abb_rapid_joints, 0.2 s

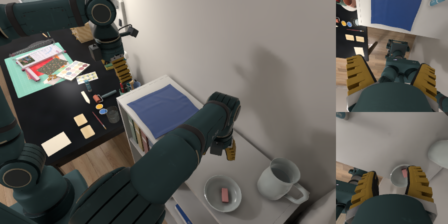R joints -12 25 -1 90 -25 68 -15, 569 -167 124, 5 -6 -100, 59 -81 8, 59. L joints -16 4 5 92 -19 92 22, 432 170 292, 0 0 -100, 0 -100 0, 87. Torso joints 149. Camera 250 -358 689, 39 55 -74, 80 -60 -2
T_ROB_R: MoveAbsJ [-11.9,25.2,-0.7,90.3,-25.5,68.2,-14.9], vmax, fine, tool0;
T_ROB_R: g_MoveTo 59.1;
T_ROB_L: MoveAbsJ [-16.0,3.8,5.5,91.7,-19.0,92.1,22.0], vmax, fine, tool0;
T_ROB_L: g_MoveTo 87.0;
Set_torso [148.6];

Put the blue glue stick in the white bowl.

T_ROB_R: MoveAbsJ [-15.4,30.9,0.1,84.1,-23.4,70.7,-8.4], vmax, fine, tool0;
T_ROB_R: g_MoveTo 57.9;
